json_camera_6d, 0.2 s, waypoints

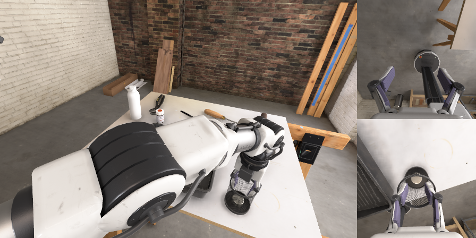R 199 208 527, 2 80 61, 77 38 -52, 44. L -674 -138 599, -4 83 55, 94 22 -27, 96. Camera 545, 3 -83 -55
{"right": {"position": [0.199, 0.208, 0.527], "rotation": [0.643, -0.473, 0.602, 0.765, 0.379, -0.520], "gripper": 0.044}, "left": {"position": [-0.674, -0.138, 0.599], "rotation": [0.341, -0.510, 0.790, 0.939, 0.216, -0.266], "gripper": 0.096}}

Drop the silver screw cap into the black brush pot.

{"right": {"position": [0.199, 0.211, 0.529], "rotation": [0.643, -0.477, 0.599, 0.765, 0.379, -0.520], "gripper": 0.039}, "left": {"position": [-0.674, -0.138, 0.600], "rotation": [0.341, -0.510, 0.790, 0.940, 0.215, -0.266], "gripper": 0.096}}
